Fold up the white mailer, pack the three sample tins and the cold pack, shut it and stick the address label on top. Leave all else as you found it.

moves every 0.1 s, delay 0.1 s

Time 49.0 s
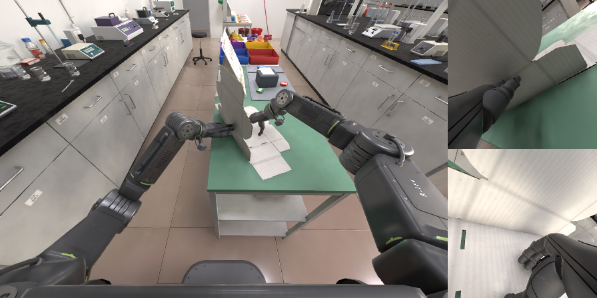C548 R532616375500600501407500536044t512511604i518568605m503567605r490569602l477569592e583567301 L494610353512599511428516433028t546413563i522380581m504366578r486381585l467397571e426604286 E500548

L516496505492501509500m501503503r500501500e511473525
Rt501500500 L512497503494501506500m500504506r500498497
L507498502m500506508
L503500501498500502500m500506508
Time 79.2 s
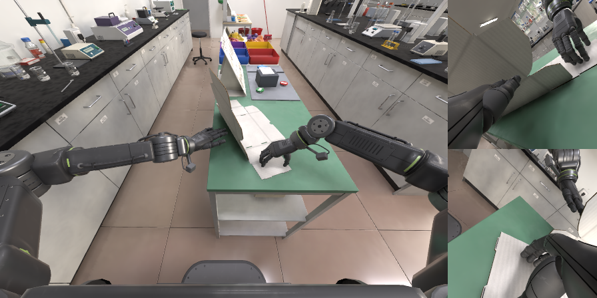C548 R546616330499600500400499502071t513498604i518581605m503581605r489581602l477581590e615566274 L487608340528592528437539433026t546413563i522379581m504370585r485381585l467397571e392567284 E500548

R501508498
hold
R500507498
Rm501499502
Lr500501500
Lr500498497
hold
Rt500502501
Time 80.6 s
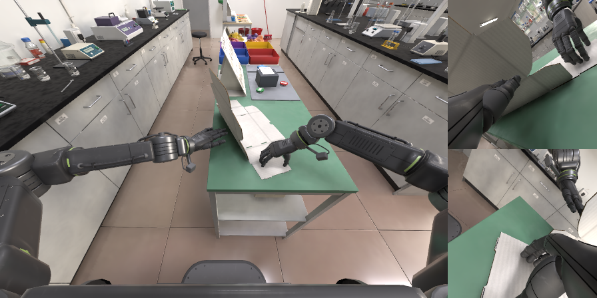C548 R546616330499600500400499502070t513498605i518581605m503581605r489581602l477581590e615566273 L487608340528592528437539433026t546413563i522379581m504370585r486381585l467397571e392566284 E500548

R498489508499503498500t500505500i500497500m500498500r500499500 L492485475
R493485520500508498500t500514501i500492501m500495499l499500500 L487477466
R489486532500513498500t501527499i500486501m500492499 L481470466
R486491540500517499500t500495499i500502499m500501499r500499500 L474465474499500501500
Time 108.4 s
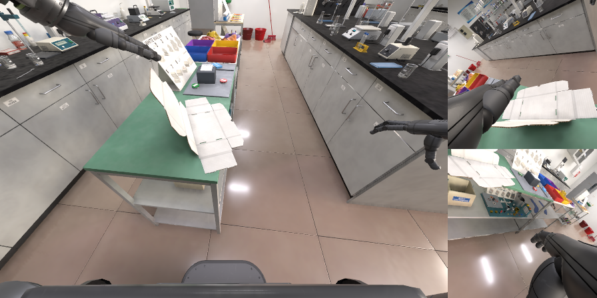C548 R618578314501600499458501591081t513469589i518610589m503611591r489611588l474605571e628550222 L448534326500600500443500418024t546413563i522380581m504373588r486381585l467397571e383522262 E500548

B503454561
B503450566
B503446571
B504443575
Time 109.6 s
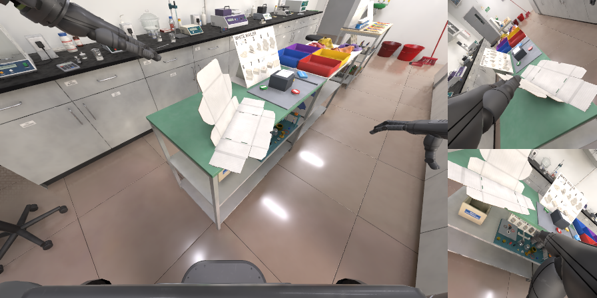C548 R618579315501600499458501591081t513469589i518610589m503611591r489611588l474605571e624550219 L448534326500600500443500418025t546413563i522380581m504373588r486382587l467397571e381522266 E500548

B505435586
B505437584
Lm500498497 B505438581
B505440579
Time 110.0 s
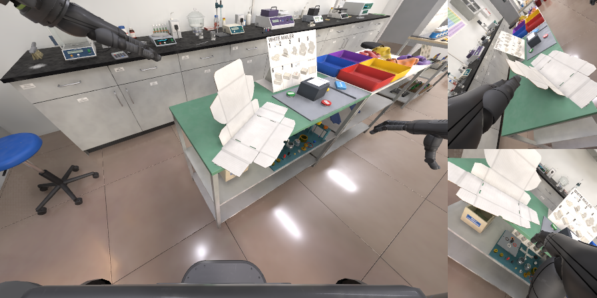C548 R618579315501600499458501591081t513469589i518610589m503611591r489611588l474605571e624550219 L448534326500600500443500418024t546413563i522380581m504373588r486381586l467397571e381522266 E500548

B504443576
B503446572
B503449568
B503452563
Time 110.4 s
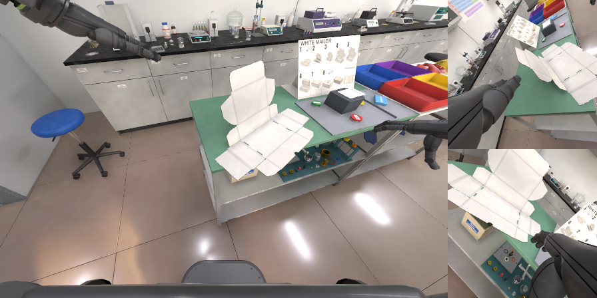C548 R618579315501600499458501591081t513469589i518610589m503611591r489611588l474605571e625550219 L448534326500600500443500418024t546413563i522380581m504373588r486381585l467397571e381522265 E500548

B503456558
B502460552
B501465547
B501469541
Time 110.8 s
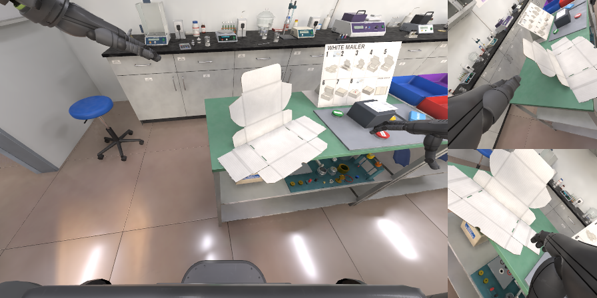C548 R617579314501600499458501591081t513469589i518610589m503611591r489611588l474605571e627549222 L448534326500600499443500418024t546413563i522380581m504373588r486381585l467397571e383522262 E500548

B501474534
B501479527
B500484521
B500490514
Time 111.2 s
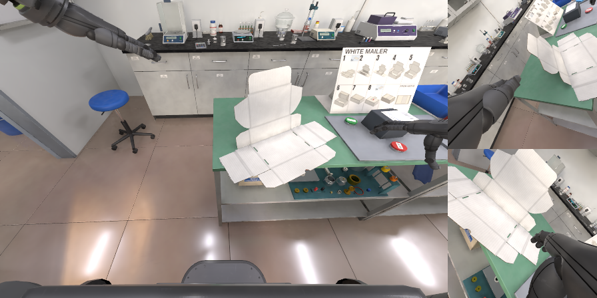C548 R617579314501600499458501591081t513469589i518610589m503611591r489611588l474605571e627549222 L448534326500600500443500418024t546413563i522380581m504373588r486381585l467397571e383522262 E500548

B500495507
B500496503
B499490503
Lr500501500 B497481507
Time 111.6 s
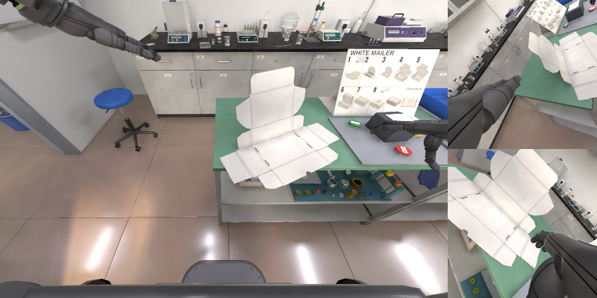C548 R618578314501600499458501591081t513469589i518610589m503611591r489611588l474605571e629549222 L448535326501600499443500418024t546413563i522380581m504373588r486381585l467397571e384522262 E500548

Lr499498497 B496471511
B495462514
B495454516
B494448519
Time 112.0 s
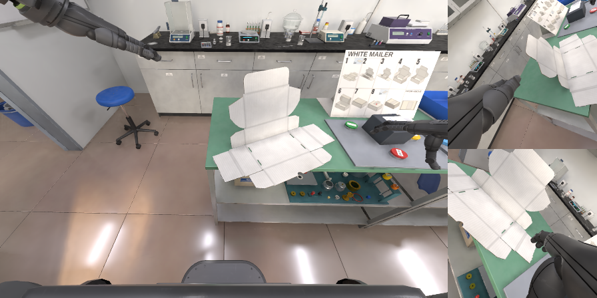C548 R618578314501600499458501591081t513469589i518610589m503611591r489611588l474605571e628549222 L448534326500600500443500418024t546413563i522380581m504373588r485381586l467397571e384522262 E500548

Lr500497496 B494442522
B493437523
B493434524
B492433525
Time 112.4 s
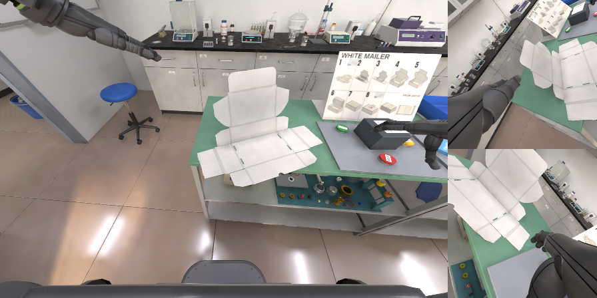C548 R618578314501600499458501591081t513469589i518610589m503611591r489611588l474605571e625549221 L448535326500600500443500418024t546413563i522380581m504373588r485381585l467397571e381522264 E500548

B492433525
B493433525
B493436524
B493440523
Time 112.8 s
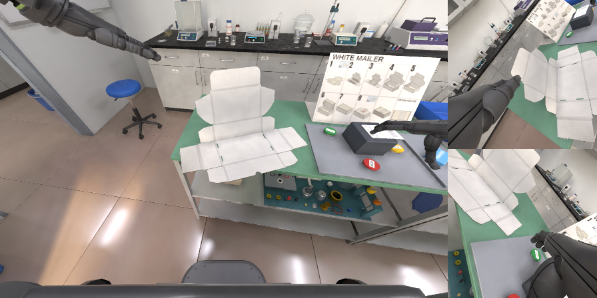C548 R618579315501600499458501591081t513469589i518610589m503611591r489611588l474605571e627550222 L448534326500600500443500418024t546413563i522380581m504373588r485381585l467397571e383522262 E500548

B494445520
Lr500501500 B495451518
Lr500498497 B495458515
B496466513
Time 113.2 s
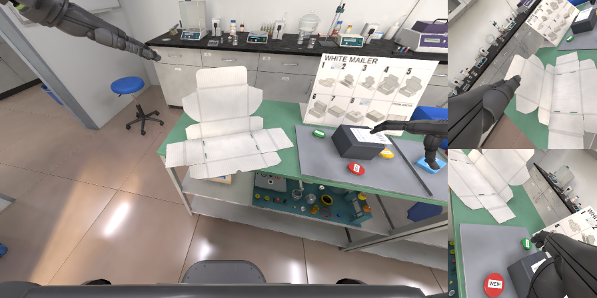C548 R617579315501600499458501591081t513469589i518610589m503611591r489611588l474605571e625549222 L448534326500600500443500418024t546413563i522380581m504373588r486382587l467397571e381522263 E500548

B497476509
B498485506
hold
hold
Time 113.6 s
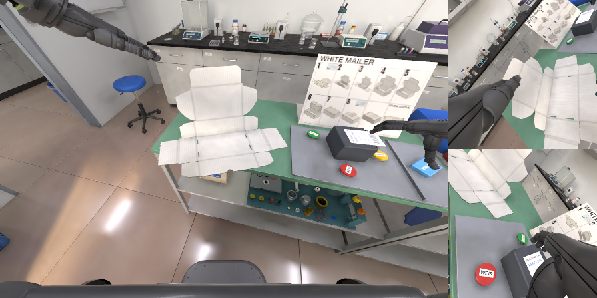C548 R617579315501600499458501591081t513469589i518610589m503611591r489611588l474605571e627549222 L447534326500600500443500418024t546413563i522380581m504373588r486381586l467397571e382522262 E500548

hold
hold
hold
Lt501500500r500499499
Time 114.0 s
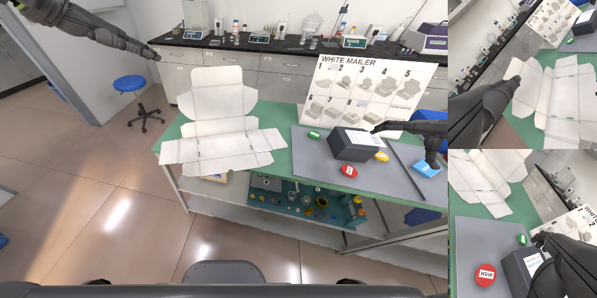C548 R618578314501600499458501591081t513469589i518610589m503611591r489611588l474605571e628549222 L448534326500600500443500418024t546413563i522380581m504373588r486381585l467397571e383522262 E500548

Lt511508504i499504505m500499498r500499498
Lt519530518i498513513m500510508r500500499l501501502
Lt510555533i496525520m500522515r502512509l503503504
Lt479572537i496525517m500532514r503519513l506508509
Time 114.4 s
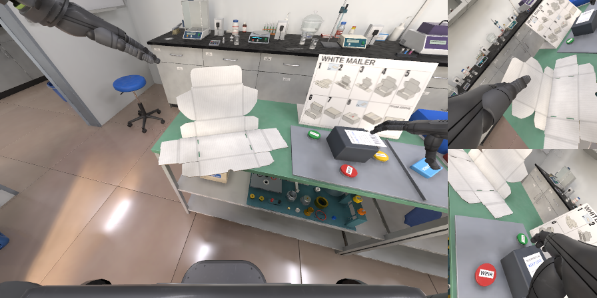C548 R618579314501600499458501591081t513469589i518610589m503611591r489611588l474605571e628549222 L448534326500600500443500418039t564439580i520392594m504383598r486384589l468398573e383522262 E500548

Lt454569525r503522513l509515513
Lt455547509i499509504r502515507l507511509
Lt476525499m500506500r501510503
Lt489510497l501502502
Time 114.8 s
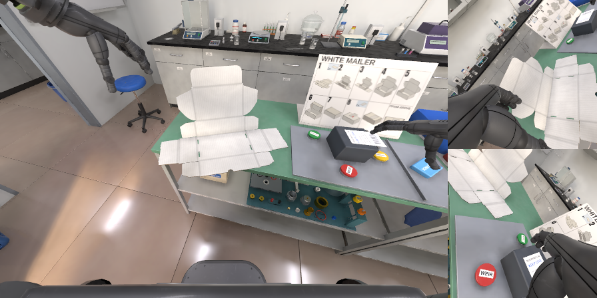C548 R618579314501600499458501591081t513469589i518610589m503611591r489611588l474605571e627549222 L448534326500600500443500418081t518507605i518410604m504408605r489407602l476412585e383522262 E500548

Lt494504499
Rt500502503i500497504m500499502
Rt501508508i500490509m500493506r500496503l500500501 Lt498500500
Rt501514511i500486511m500486510r500493506l501495506
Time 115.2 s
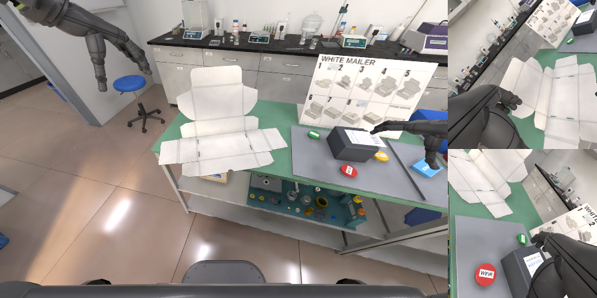C548 R618579314501600499458501591081t513471592i518607593m503609593r489610588l474605571e627549222 L448534326500600500443500418081t513511603i518411604m504410605r489410602l476412586e383522262 E500548

Rt501517511i500487509m500484511r500484511l502489511
Rt501513507i500487507r500483511l502486512
Rt499508504m500491505l501491508
Ri500495502m500495502r500493504
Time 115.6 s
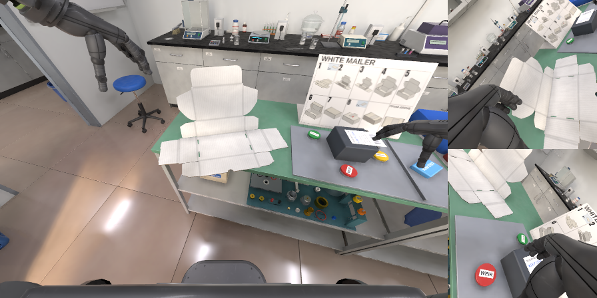C548 R618579314501600499458501591081t514487602i518592603m504594604r489594600l476592583e627549222 L448534326500600500443500418081t513510603i518411604m504410605r489410602l476412586e383522262 E500548

Rl500497502
R497499500 L500501500i500501500r500501500
R491501504501499500500 L505507504500502500500e502497502
R483503510501498501500l500499501 L511514509500504500500t500499500m500501500r500502500l500501501
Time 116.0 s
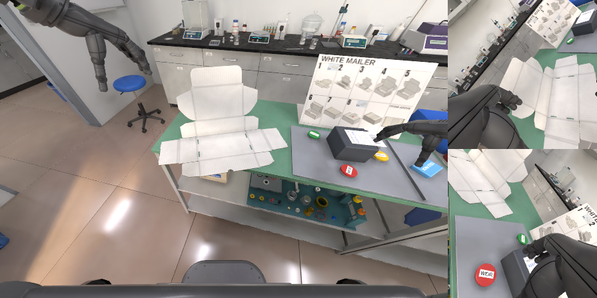C548 R617579315501600499458501591081t513489603i518589604m504590605r489590602l476588585e628550223 L448535326500600500443500418081t513510603i518412604m504411605r489410602l476412586e383522262 E500548

R472506516502497502500 L518524516500507500500e508497512
R463507521503497502500 L523533521500509500500t500498501i500501501m500502500r500502500
R457509523503496502500 L526538524501511500500
R455509522504496503500 L527541524501511499500t500498501i500503501m500502500r500501500l500501501
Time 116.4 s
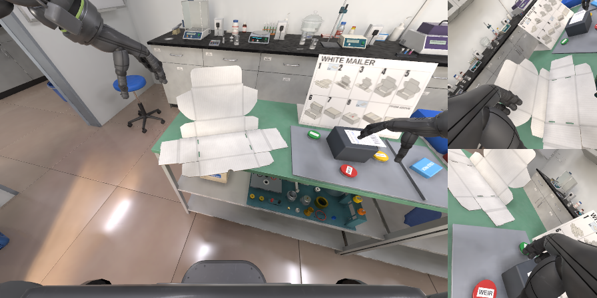C548 R606581321499600502454498589081t513489603i518589604m504590605r489590602l476588586e628550228 L455545333500600499435499424081t513509604i518412605m504412605r489413602l476413586e387521268 E500548

R453510520505496503500 L526543523501511499500
R452510518505497503500 L526544522501511499500t500498500r500502500l500502501e514510526
R451509517506497503500 L524544522501511499500i500501500m500502500
R450508515506497504500 L523545522501511499500t500499500m500501500r500502500
